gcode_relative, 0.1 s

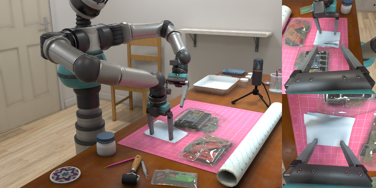R 400 -17 17, 1 14 -99, 100 -5 0, 79. L 373 112 102, 12 -69 -72, -99 -16 -1, 80. Camera 984 -991 549, -54 78 -31, 83 56 -3

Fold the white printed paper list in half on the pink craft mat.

T1 G91 G1 X0.7 Y-2.5 Z0.0 A-0.2 B0.1 C2.3 S79.6
